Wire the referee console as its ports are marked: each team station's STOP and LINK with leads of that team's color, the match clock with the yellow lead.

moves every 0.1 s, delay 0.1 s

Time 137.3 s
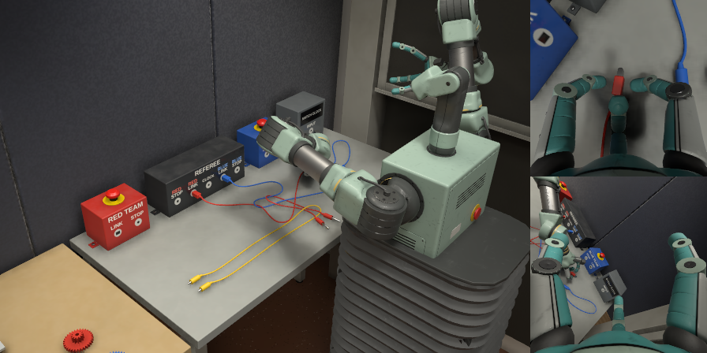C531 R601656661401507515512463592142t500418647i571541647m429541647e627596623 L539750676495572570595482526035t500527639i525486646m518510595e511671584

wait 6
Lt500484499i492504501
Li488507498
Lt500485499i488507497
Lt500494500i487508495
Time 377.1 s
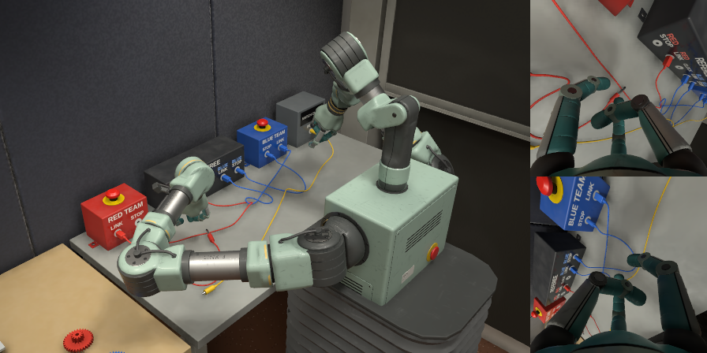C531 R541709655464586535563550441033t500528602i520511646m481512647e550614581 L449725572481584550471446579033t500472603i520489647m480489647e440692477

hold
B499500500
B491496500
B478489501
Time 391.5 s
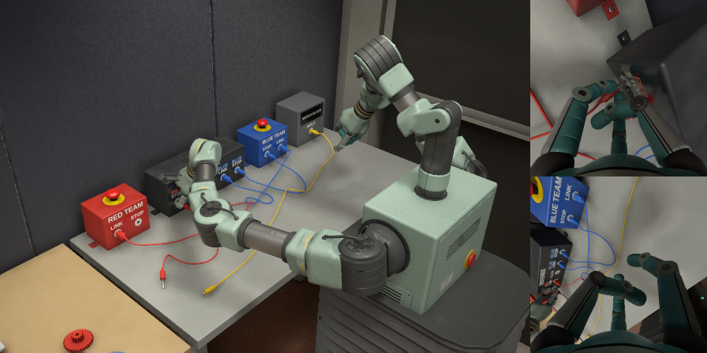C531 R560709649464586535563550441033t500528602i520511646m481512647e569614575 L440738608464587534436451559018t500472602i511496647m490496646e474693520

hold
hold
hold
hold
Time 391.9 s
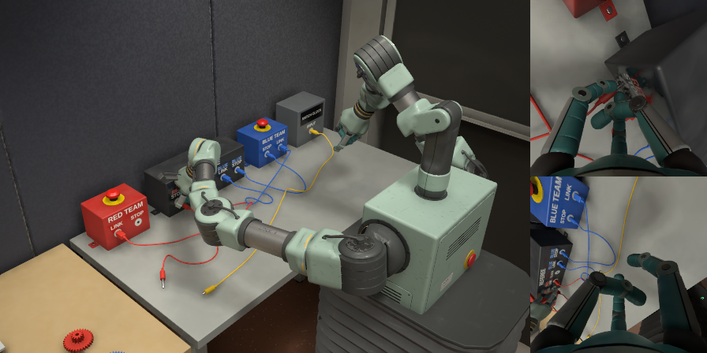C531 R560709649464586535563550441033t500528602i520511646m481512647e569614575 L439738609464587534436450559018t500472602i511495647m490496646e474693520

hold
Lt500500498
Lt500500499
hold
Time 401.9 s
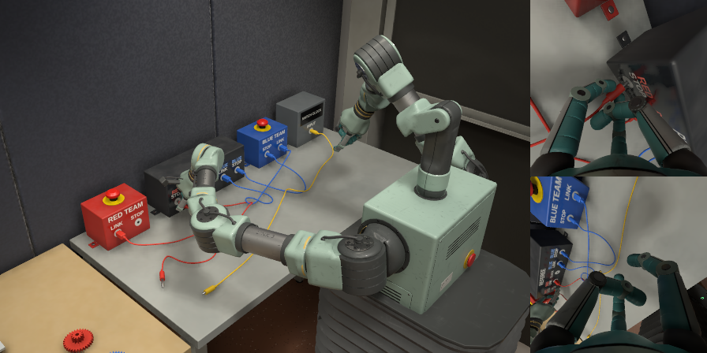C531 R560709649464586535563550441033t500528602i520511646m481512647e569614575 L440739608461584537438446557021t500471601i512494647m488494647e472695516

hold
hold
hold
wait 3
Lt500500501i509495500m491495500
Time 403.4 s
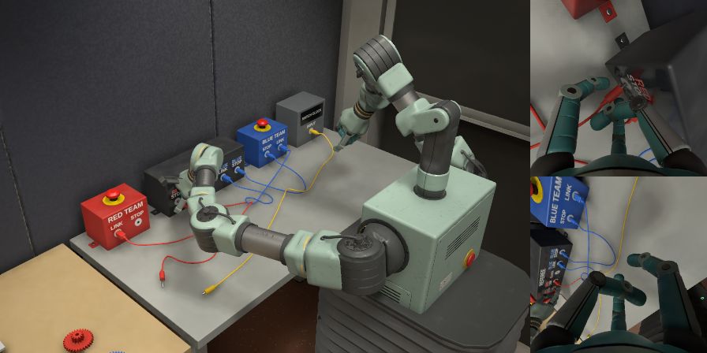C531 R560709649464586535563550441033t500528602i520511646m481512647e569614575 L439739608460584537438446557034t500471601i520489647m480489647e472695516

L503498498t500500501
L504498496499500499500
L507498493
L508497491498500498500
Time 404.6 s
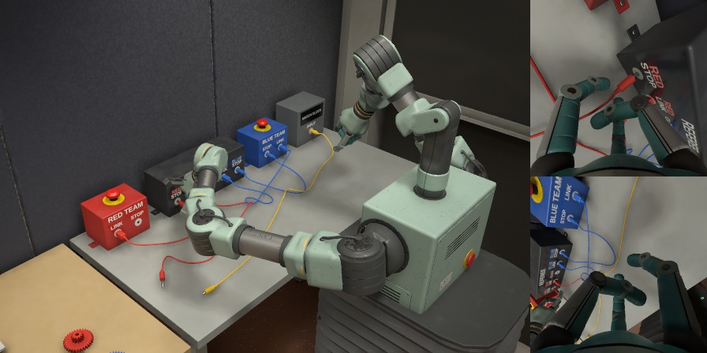C531 R560709649464586535563550441033t500528602i520511646m481512647e569614575 L444739603463587534437450559034t500471602i520489647m480489647e470694513

hold
L501499499
Li492505500m508505500
Li492504501m508505501
Li492504501m508505501
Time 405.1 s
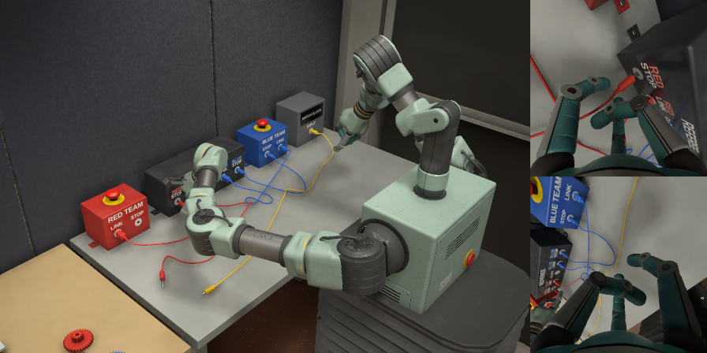C531 R560709649464586535563550441033t500528602i520511646m481512647e569614575 L444739603463587534437450559029t500471602i517490647m483490647e470694513

Li492505499m508505499
hold
hold
Li496502499m506503498
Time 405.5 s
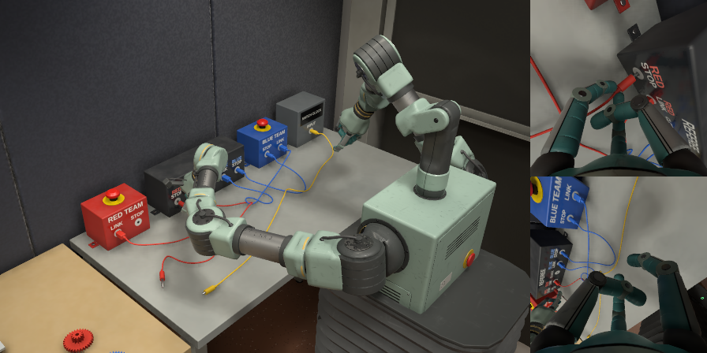C531 R560709649464586535563550441033t500528602i520511646m481512647e569614575 L444739603464587534437450559019t500471603i510495647m490494648e470694513

Li493503499m509504497
Li491503497m512505495
Li489504496m514506493
Lt500501498i488504494m516507491
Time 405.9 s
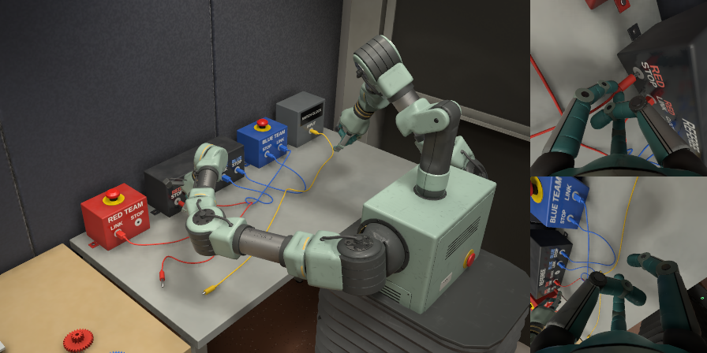C531 R560709649464586535563550441033t500528602i520511646m481512647e569614575 L444739603464587534437450560017t500471603i509496648m491495648e470694513

Li486504493m517507490
hold
hold
hold
L499498501
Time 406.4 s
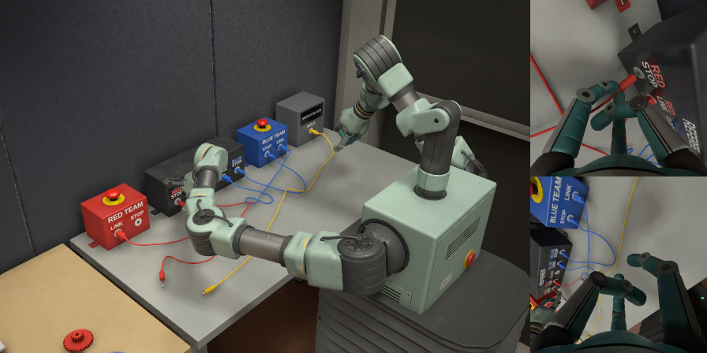C531 R560709649464586535563550441033t500528602i520511646m481512647e569614575 L444739603464587534437450560015t500472601i508496648m491496648e470694513

L498498502
L496497503
L494497504
L493497506t500499502i498500498m502501498
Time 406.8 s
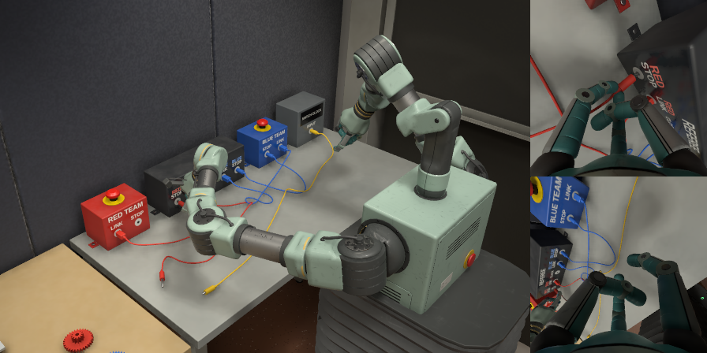C531 R560709649464586535563550441033t500528602i520511646m481512647e569614575 L444739604464587534437450560016t500473601i509495648m491495648e471694514

L492497506t500500499i497502496m504502497
L491497507i496505496m506505496
L492497506i493509494m508510494
L491497506i490515493m510516493
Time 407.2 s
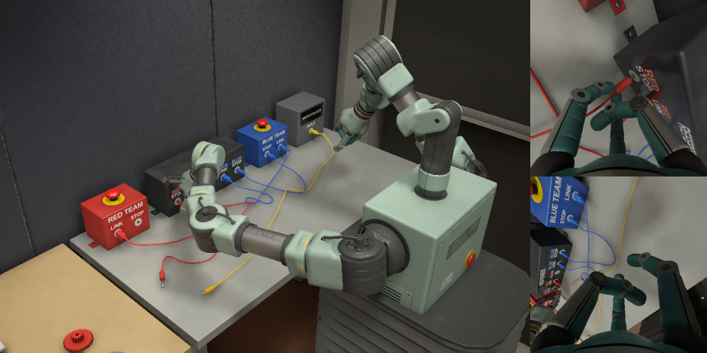C531 R560709649464586535563550441033t500528602i520511646m481512647e569614575 L442739605464587534437451560021t500472600i510490647m491490648e472694516

L490497507t500500501i491518493m508519492
L490497507
L490495507
L490494507t500499502i497502499m504502499
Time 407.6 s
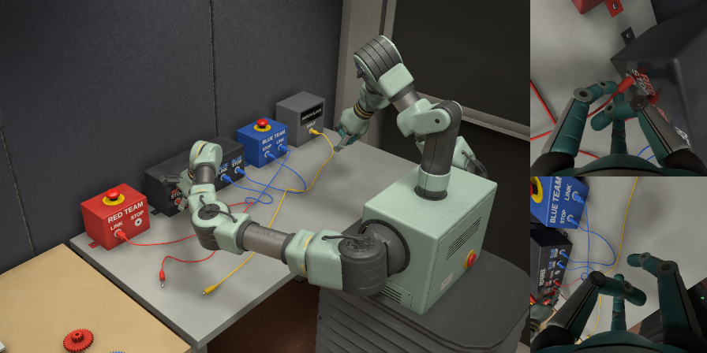C531 R560709649464586535563550441033t500528602i520511646m481512647e569614575 L441739606465587533437451560018t500472601i509494647m490494647e473694518

L490495507i495504499m506504498
Li494509497m509509496
Lt500500498i493518494m508516495
L496500502t500501498i493521493
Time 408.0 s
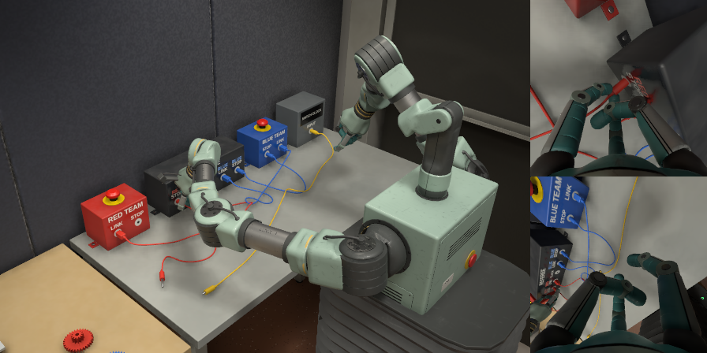C531 R560709649464586535563550441033t500528602i520511646m481512647e569614575 L440738607465587533437451560026t500471602i509486649m490486649e474693519

L497500500
L499500498
L500500497
L501500496
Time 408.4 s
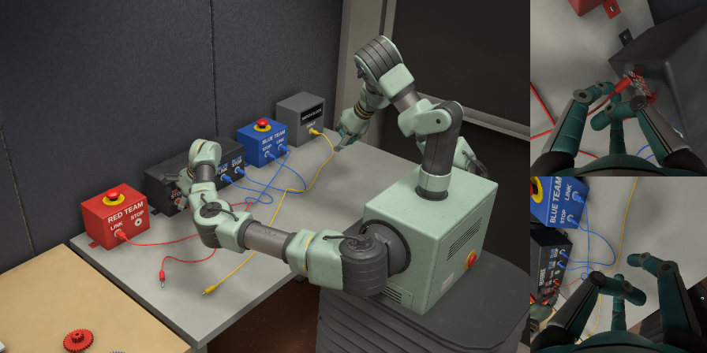C531 R560709649464586535563550441033t500528602i520511646m481512647e569614575 L441738607464587534437451560020t500472600i509491649m490491649e473693518

L502499496
hold
L500497498t500499502i493513494
Li493513494m509509495
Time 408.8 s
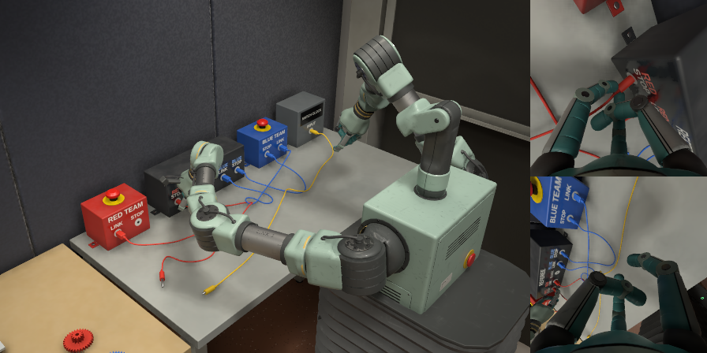C531 R560710649464586535563550441033t500528602i520511646m481512647e569614575 L442739606464587534437451560016t500472601i509497648m490496648e472694516

Lt500500499i493514493m509510495
Li492514493
Lm509510494
Li504499500m495498500
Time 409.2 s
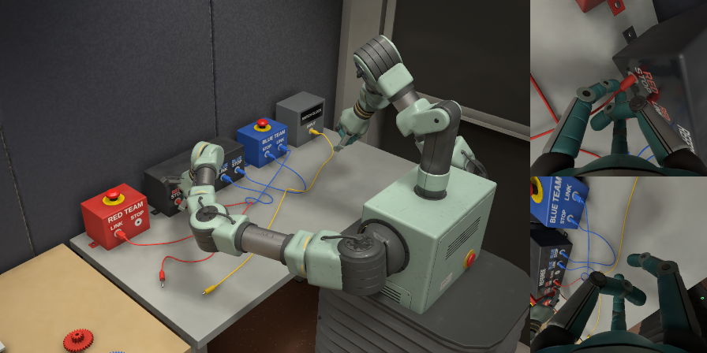C531 R560709649464586535563550441033t500528602i520511646m481512647e569614575 L442739605464587534437451560016t500472600i509500648m490498649e472694516

Lt500500501i507495500m493495500
Li507494500m493494500
Li507494499m493495499
Lt500499502i507496501m491495500
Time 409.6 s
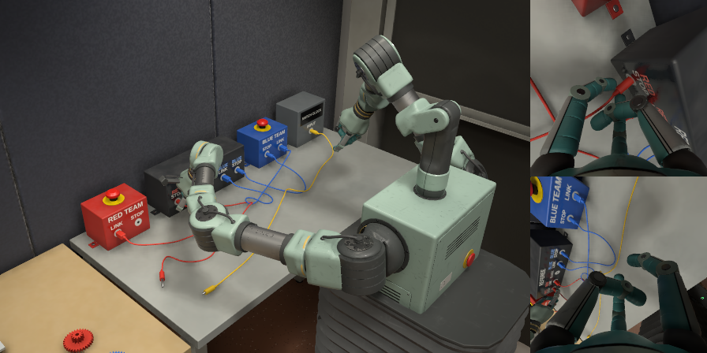C531 R560710649464587535563550441033t500528602i520511646m481512647e569614575 L441738606464587534437450560026t500472601i516495647m483493648e472694516

Li504496500m496497499
Lt500500501i502496500m499498499
hold
Lm501499499
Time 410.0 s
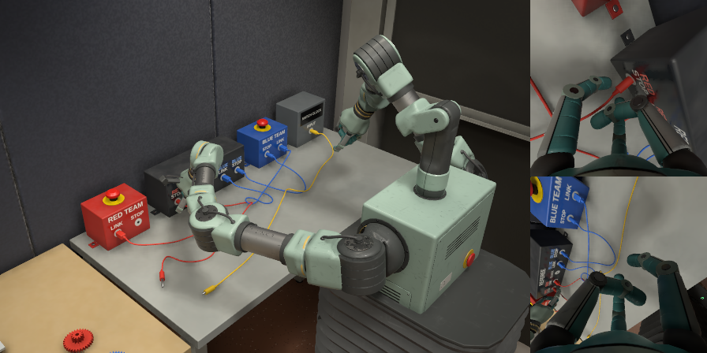C531 R560709649464586535563550441033t500528602i520511646m481512647e569614575 L441738606463587534437450559033t500472602i519490647m480489647e472694516

Li500499500
hold
hold
hold
L503492497
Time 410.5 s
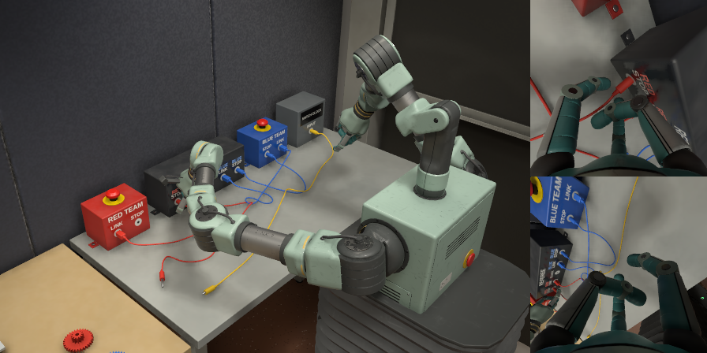C531 R560709649464586535563550441033t500528602i520511646m481512647e569614575 L441738606463587534437450559033t500472602i519489647m480489647e472694516

L504484495
L506472491
L507466487500498500500
L506467482501490499500
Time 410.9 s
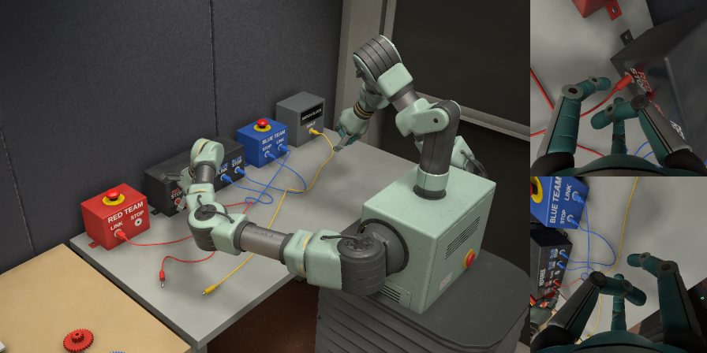C531 R560710649464586535563550441033t500528602i520511646m481512647e569614575 L442734605463587534437450559033t500472602i519489647m480489647e470691514

L504473479501480499500
L500481477501470499500
L498486475500465499500
L496490473500463499500
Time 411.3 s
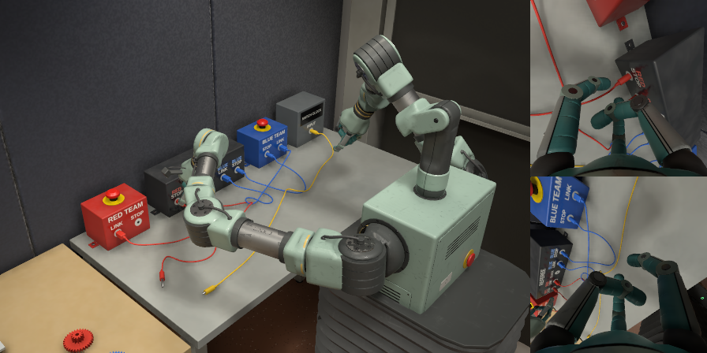C531 R560709649464586535563550441033t500528602i520511646m481512647e569614575 L443726598458587527426450545033t500472602i519489647m480489647e469685513

L495491471500462499500
L494492469501461499500
L494493469501461498500
L495494470501461498500
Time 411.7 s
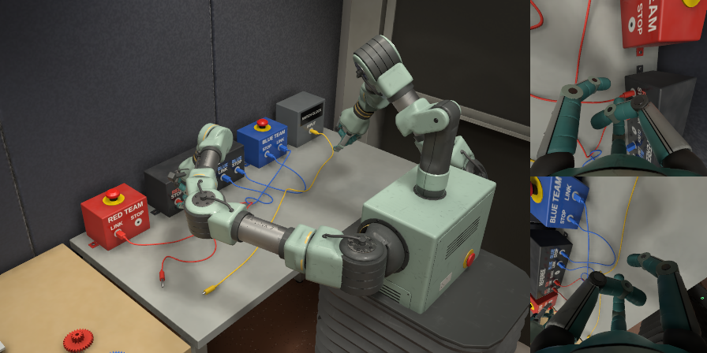C531 R560710649464586535563550441033t500528602i520511646m481512647e569614575 L441724589452587509414451512033t500472602i519489647m480489647e470680514

L495496472501461498500
L495497472501461499500
L494497472501461499500
L494497471501462499500
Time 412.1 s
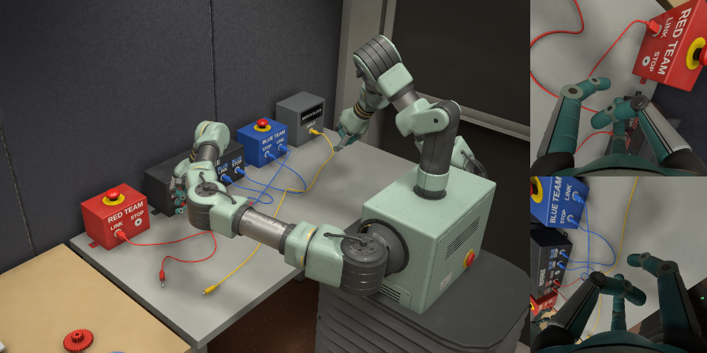C531 R560710649464586535563550441033t500528602i520511646m481512647e569614575 L439724580454588491415453476033t500472602i519489647m480489647e471676515

L494498471500462499500
L494499471500462498500
L494499471501461498500
L494501472501461498500
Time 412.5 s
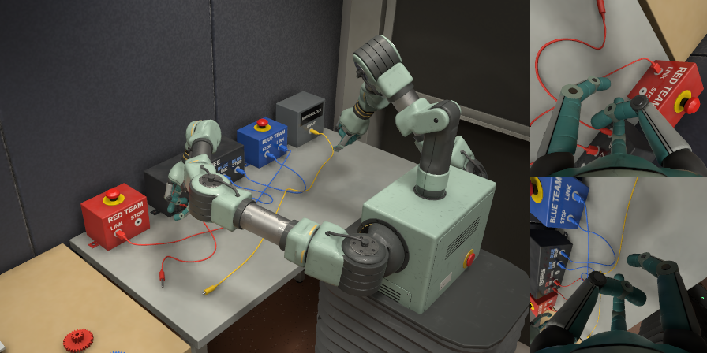C531 R560709649464586535563550441033t500528602i520511646m481512647e569614575 L437723571462589474430454445033t500472602i519489647m480489647e472672517

L493502472501461499500
L493506471501462499500
L493509469501462499500
L493513467501462499500
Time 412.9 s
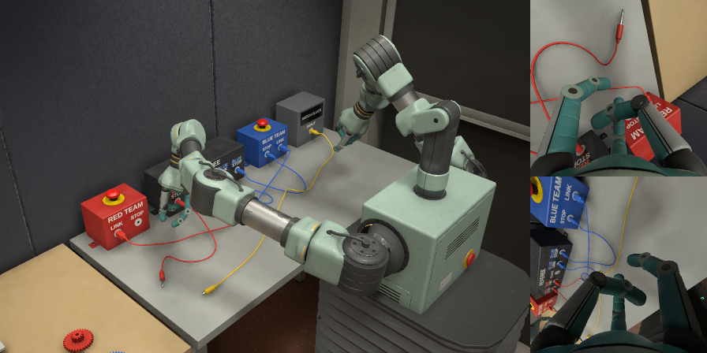C531 R560710649464586535563550441033t500528602i520511646m481512647e569614575 L435725563477590463458456421033t500472602i519489647m480489647e473671518

L493517467501462499500
L493520467500462498500
L493521469501463498500
L495518473500467499500
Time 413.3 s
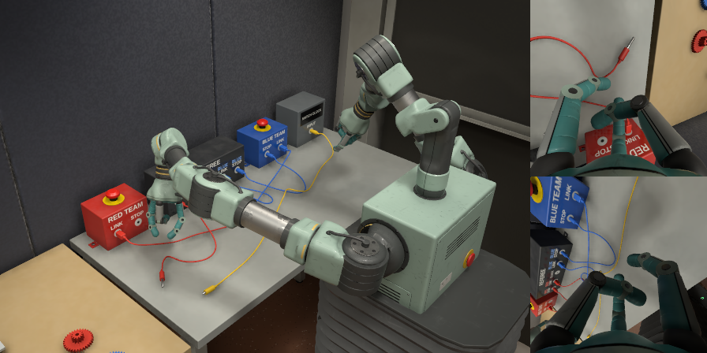C531 R560709649464586535563550441033t500528602i520511646m481512647e569614575 L433730553495590457492457410033t500472602i519489647m480489647e472674517

L496514478500474499500
L499509485500483500500
hold
hold
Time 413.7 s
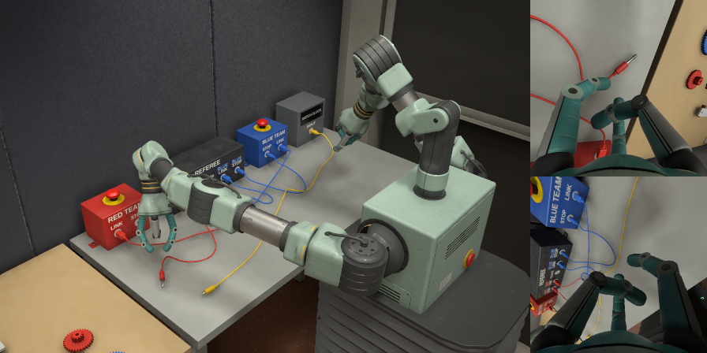C531 R560709649464586535563550441033t500528602i520511646m481512647e569614575 L431735547508590458516457411033t500472602i519489647m480489647e471677516

hold
hold
hold
hold
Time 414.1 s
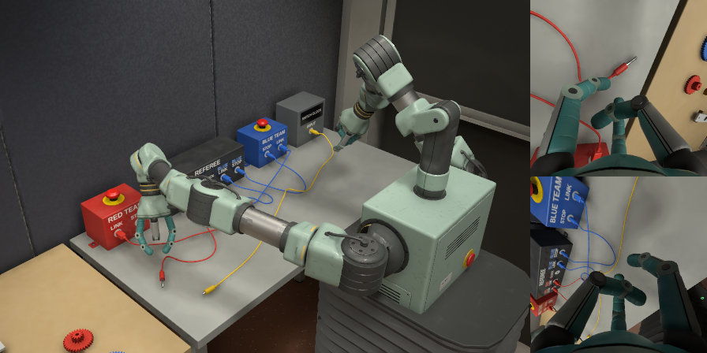C531 R560709649464586535563550441033t500528602i520511646m481512647e569614575 L431736546508590458517457411033t500472602i519489647m480489647e471677516

L503498498
L504498497
hold
hold
hold
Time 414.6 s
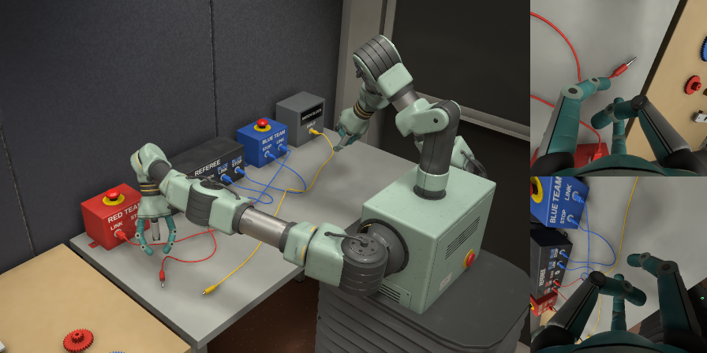C531 R560709649464586535563550441033t500528602i520511646m481512647e569614575 L432736546508590458517457411033t500472602i519489647m480489647e470677515

hold
hold
hold
hold
hold
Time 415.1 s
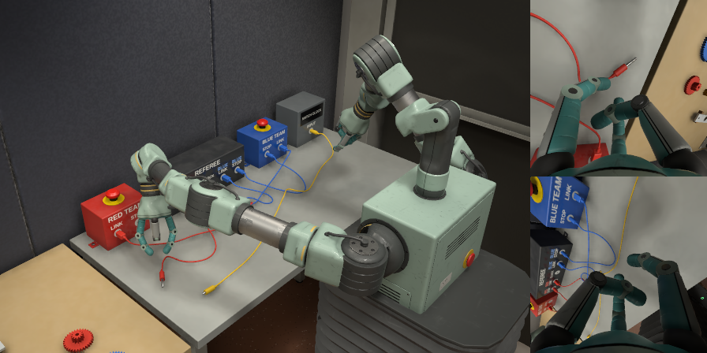C531 R560709649464586535563550441033t500528602i520511646m481512647e569614575 L432735546508590458517457411033t500472602i519489647m480489647e470677514

hold
hold
L504503495
L505508490
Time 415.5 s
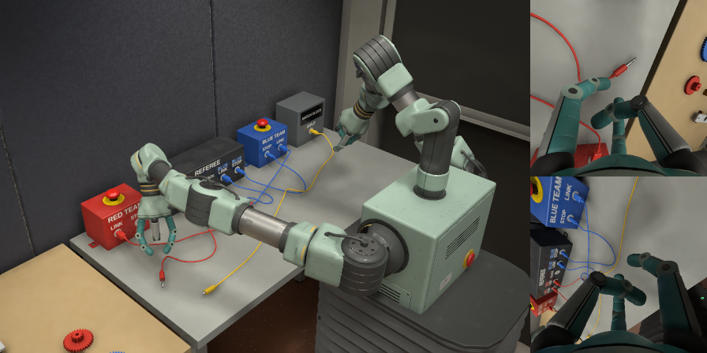C531 R560709649464586535563550441033t500528602i520511646m481512647e569614575 L432736546508590458517457411033t500472602i519489647m480489647e470677514

L506516484501499500500
L507521480
L507522480
L507520483
